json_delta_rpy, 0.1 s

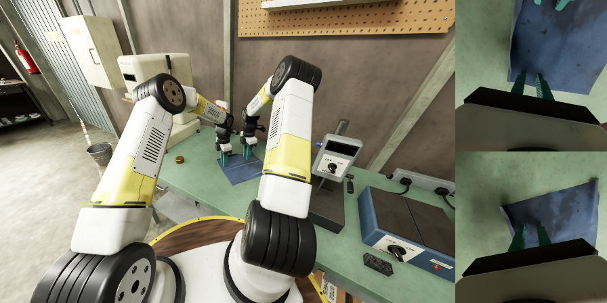R 637 -317 19, 0 0 -100, -99 -14 0, 25. L 615 -173 13, 0 0 -100, -99 -14 0, 26. Camera -49 -24 569, 79 -20 -57, -25 -97 0

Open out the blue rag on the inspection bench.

{"right": {"position": {"x": 4.6, "y": 0.1, "z": 2.2}}, "left": {"position": {"x": 0.0, "y": -0.1, "z": 0.0}}}
